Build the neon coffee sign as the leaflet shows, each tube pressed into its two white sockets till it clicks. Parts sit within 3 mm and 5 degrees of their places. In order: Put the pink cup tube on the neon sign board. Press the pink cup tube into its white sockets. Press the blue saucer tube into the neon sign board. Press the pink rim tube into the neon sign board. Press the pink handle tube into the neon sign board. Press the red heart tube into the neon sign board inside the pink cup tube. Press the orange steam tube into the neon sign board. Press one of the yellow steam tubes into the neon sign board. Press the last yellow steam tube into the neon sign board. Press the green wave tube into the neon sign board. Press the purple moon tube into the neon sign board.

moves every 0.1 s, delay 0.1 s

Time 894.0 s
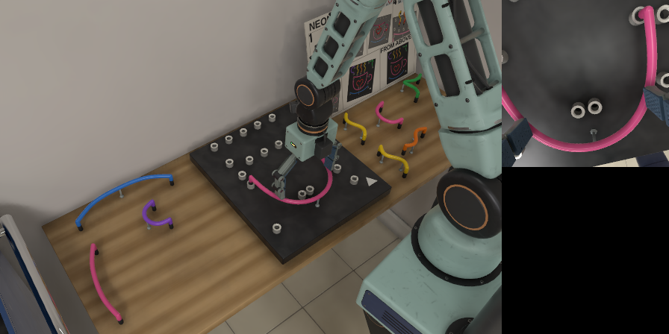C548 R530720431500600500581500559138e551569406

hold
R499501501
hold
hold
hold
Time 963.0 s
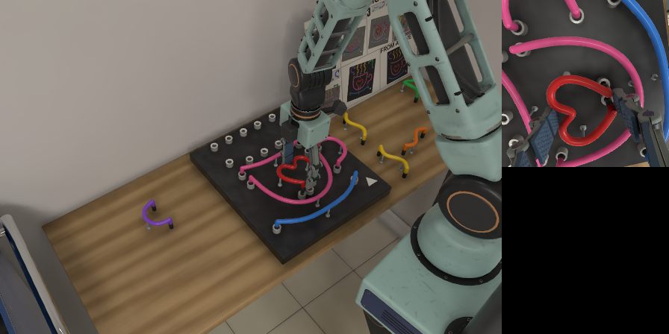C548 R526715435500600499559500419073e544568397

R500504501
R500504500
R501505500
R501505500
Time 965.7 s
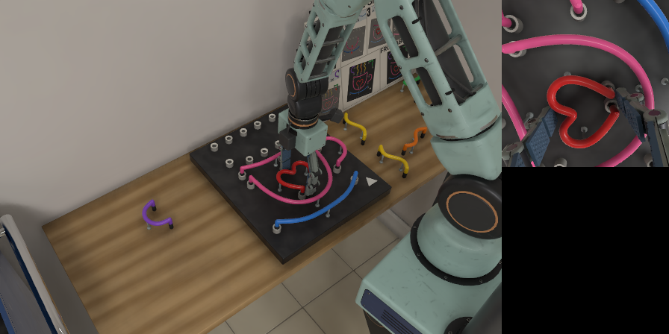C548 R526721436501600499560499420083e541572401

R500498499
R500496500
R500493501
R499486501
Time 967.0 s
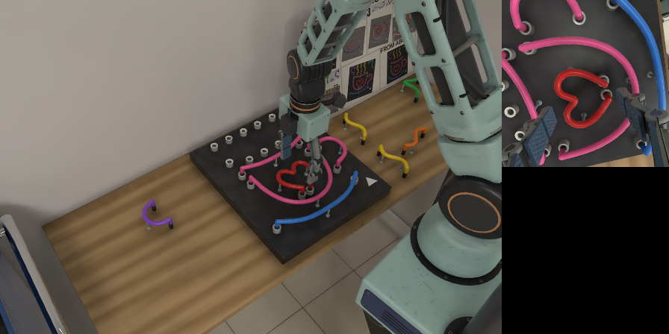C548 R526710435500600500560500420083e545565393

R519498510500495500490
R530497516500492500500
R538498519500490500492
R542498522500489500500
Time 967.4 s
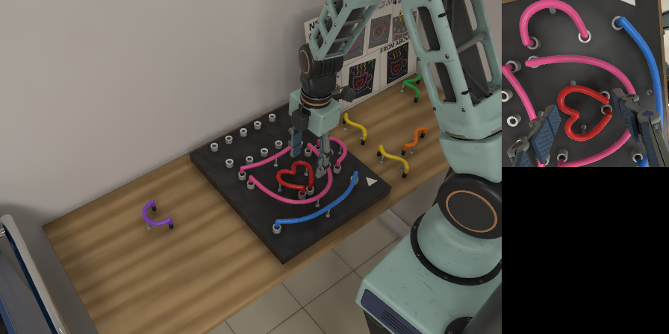C548 R533709439500600500565500424072e550565396

R542498524500488500491
R540497524500488500500
R540498523500489499491
R543498523501488499500
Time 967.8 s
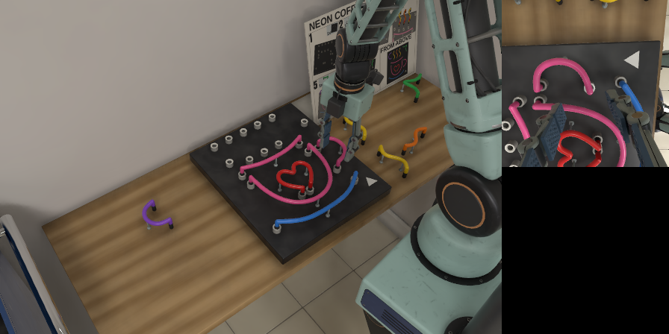C548 R551708449500600499578500437057e560564403

R545500520500488500491
R546501519500488500500
R544502518501488499491
R544502518501487499500
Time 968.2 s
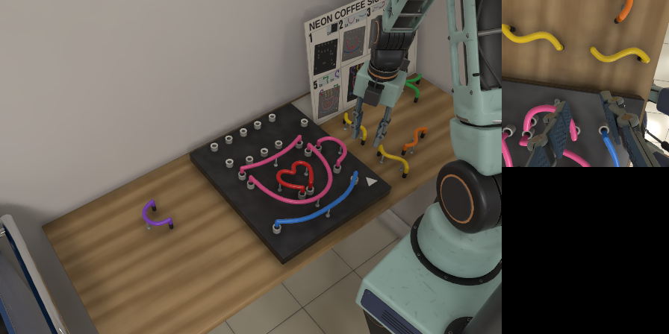C548 R570708459499600499588500452042e571565409

R543503518500487500491
R542504519500487500500
R541507519500488499494
R539511520501490499500
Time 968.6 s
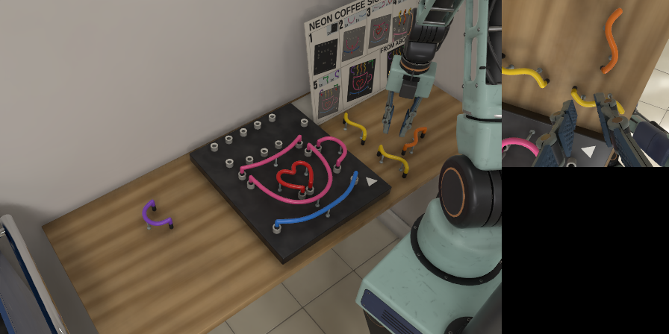C548 R590709467500600499596500470027e582569415

R538516520501493500500e527518518
R529518517500497500500e522518517
R517516512
R507509506
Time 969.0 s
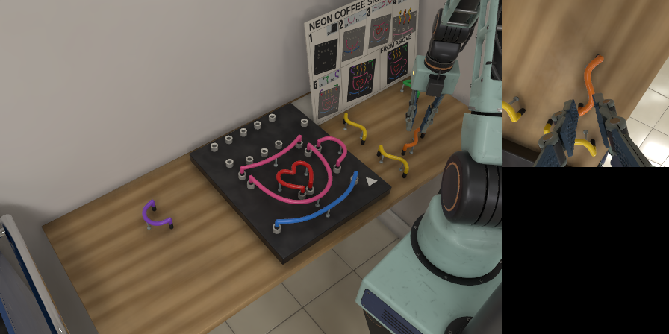C548 R605715475500600499598500481023e593576423

hold
R500500500
hold
R500501500
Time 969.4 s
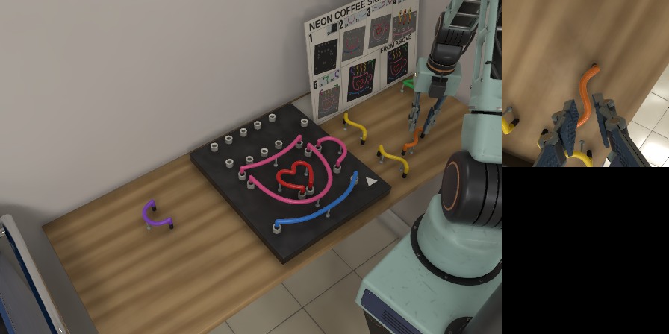C548 R607718477500600500598500481023e594578425

R501503500
R501506500501499500500
R500510500
R500512501
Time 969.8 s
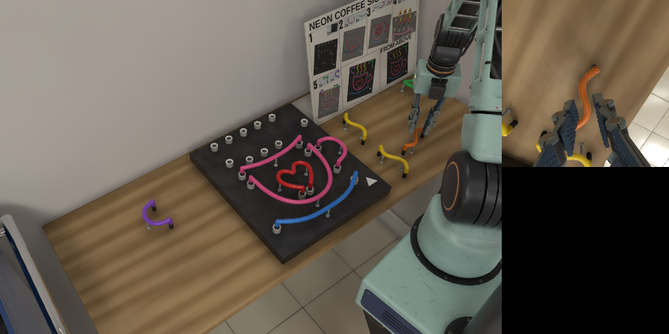C548 R607719477500600500598500481024e594579425

R500513501
R500513501
R500511500
R500507500
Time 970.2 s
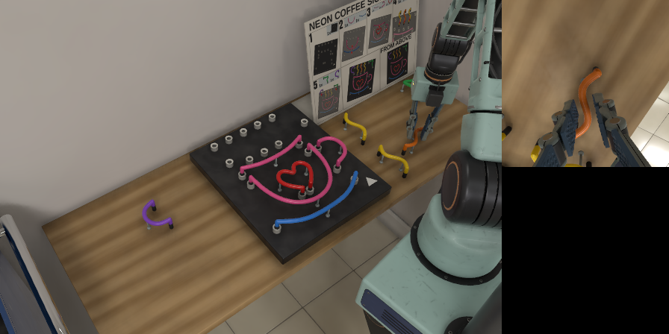C548 R607725477500600500598500482024e595582428

hold
hold
hold
R500500500500500500484
hold
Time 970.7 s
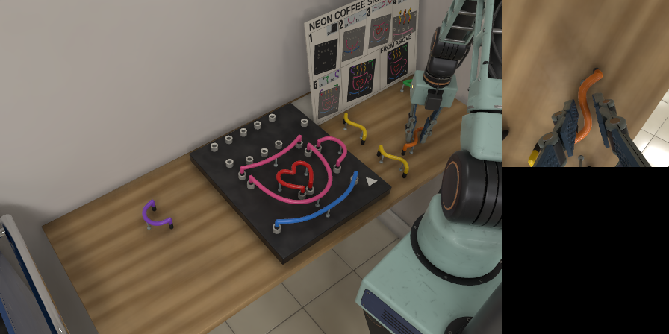C548 R607726477500600501598500482023e595583429

hold
hold
hold
hold
R500500500500500500497
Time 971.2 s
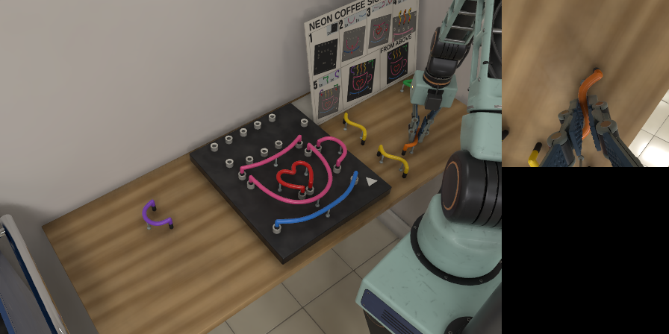C548 R607727477500600501598500482009e595584429

hold
hold
hold
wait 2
R501490501
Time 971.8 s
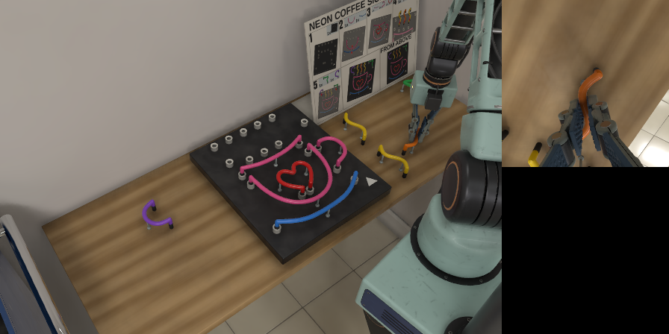C548 R607727477500600501598500482008e595584429

R500480501
R497471499500498500500
R492466497500495500500
R481470493500491500500
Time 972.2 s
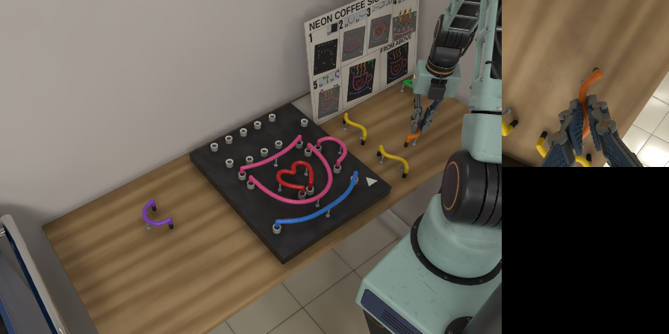C548 R607717477500600501599500484008e594579425

R470478491500486500500
R463483489499485500500
R460486489499486500500
R457489488500486500500
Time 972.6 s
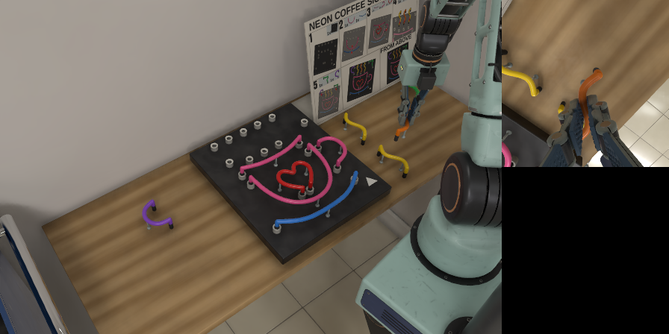C548 R593707473500600501600500503008e589570417

R457492488500486500500
R457495489499486500500
R456497491499485500500
R456499494500484501500
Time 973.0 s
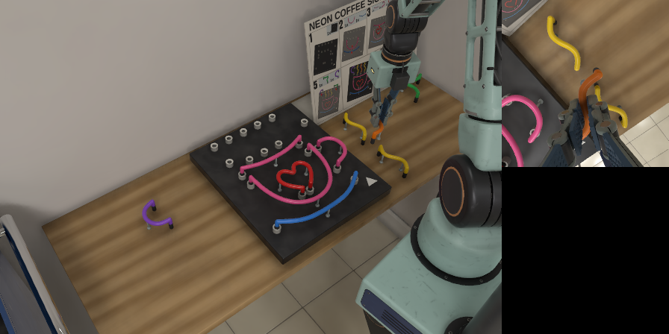C548 R574704468500600501597499525008e581566412

R458499496500483501500
R459499496500483500500
R459499494500483500500
R459499495500483501500
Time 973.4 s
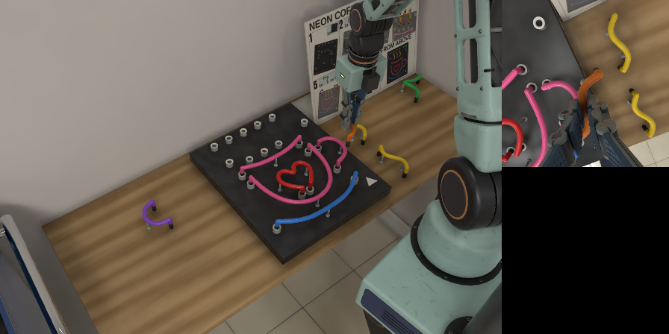C548 R556704466500600501587499549008e574566411

R459500498499483501500
R458500500499483500500
R455501500500482500500
R456501501501482501500
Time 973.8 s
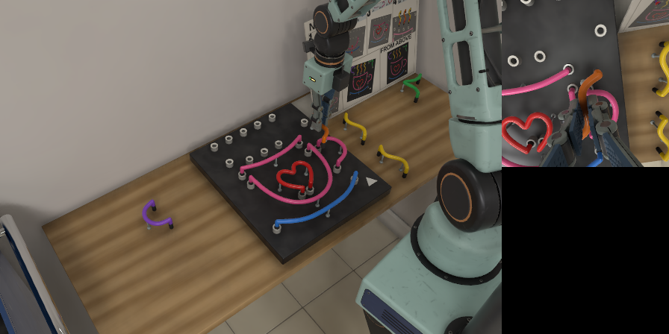C548 R538704465500600500572500570008e568568413

R456501503500483501500
R458500506500485500500
R458500508501485500500
R459501508501486501500
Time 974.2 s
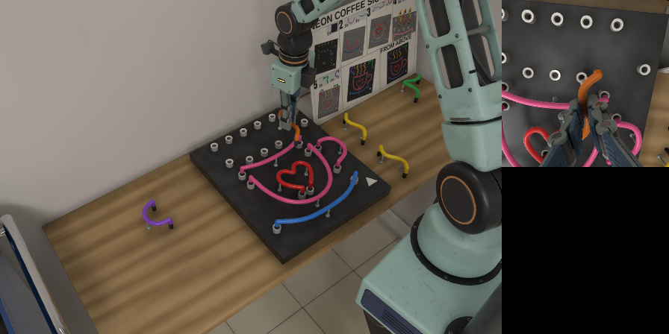C548 R519704466500600500552500585008e560573416

R460503508501487501500
R466510509501489500500
R472518509501491500500
R484522507501494501500
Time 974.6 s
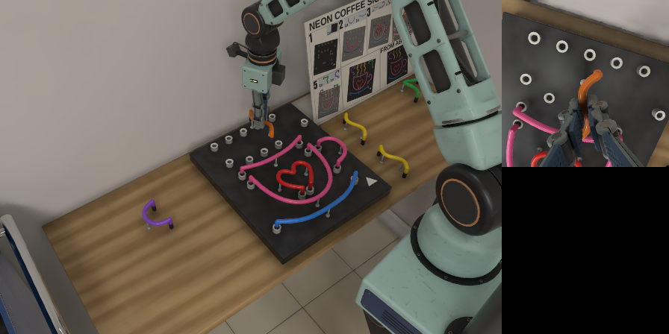C548 R503707470500600501536499593008e552581420

R494521504501498501500
R499513501
hold
hold
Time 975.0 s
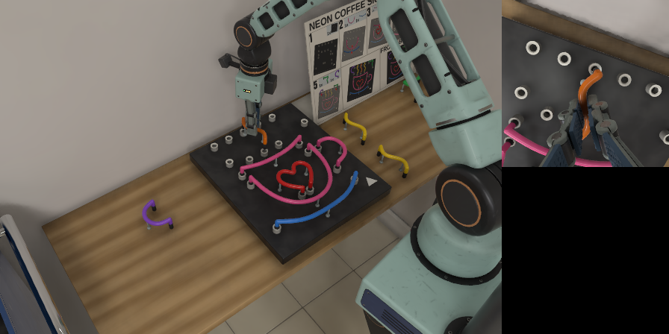C548 R500714472499600501533499595008e548587424

hold
hold
R500502499
R500504499499500500500
R500505499
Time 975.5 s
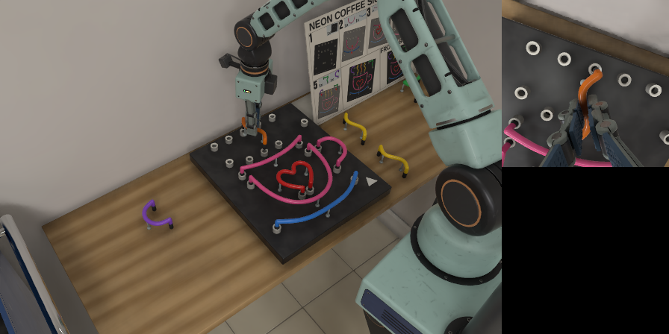C548 R500714471499600502533499594008e548587423

R500505501
R500504501
R500504500
R500504500
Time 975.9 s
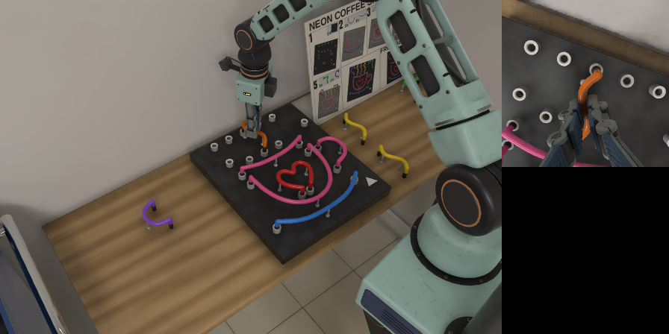C548 R500716471499600501533500594008e548589425

R500505500
R500505500
R500504500
R500503500
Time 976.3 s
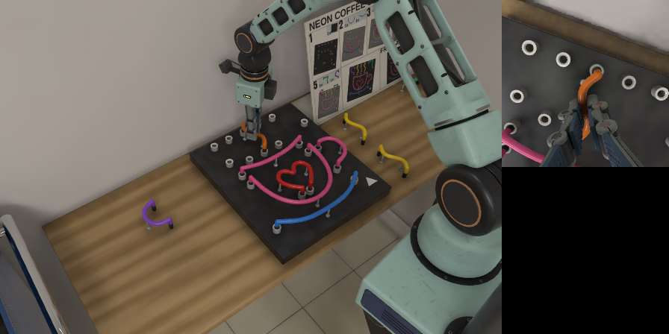C548 R500718471499600501533500594008e547590425

R500503500
R500504500
R500504499
R501505499
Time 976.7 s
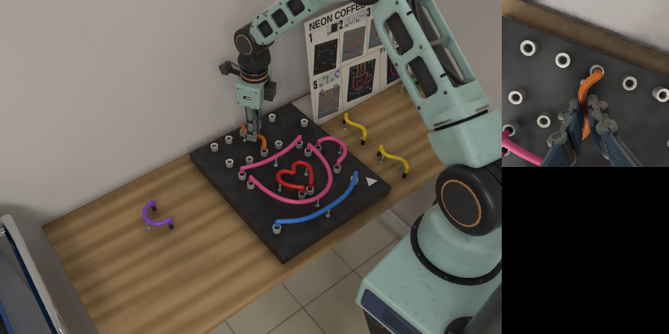C548 R499719471499600501533499594008e547590425

R501506499
R500507499
R500508499
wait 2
R500507499
R500505499499500500511
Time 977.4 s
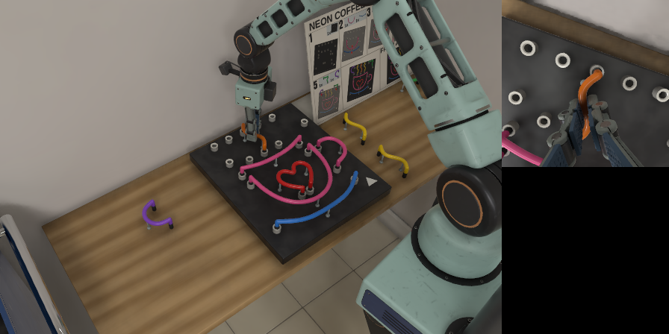C548 R499719471499600501533499594008e547591425

hold
R500502500
hold
hold
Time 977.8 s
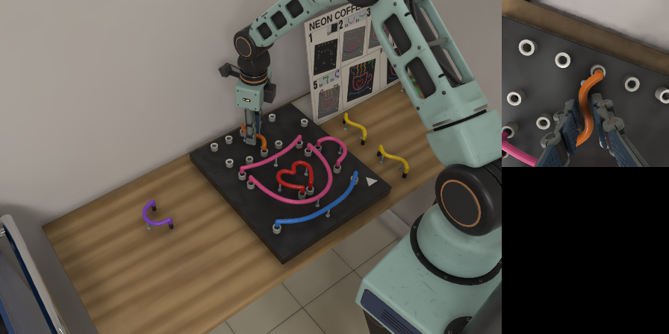C548 R499720471499600500533500594020e547591426

R500497500
R500492500
R500486499
R499482499
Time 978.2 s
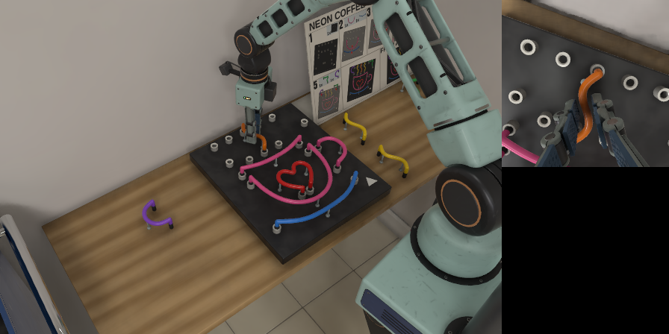C548 R500719471499600500533500594019e547590425

R500479499e507490495
R501479500e507490496
R501487500e504494497
Re501499499
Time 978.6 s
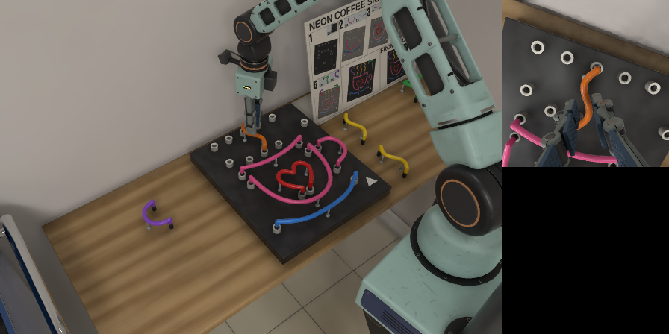C548 R500710471499600501533500595020e550585423

R500501500
hold
R502500500
R510500498
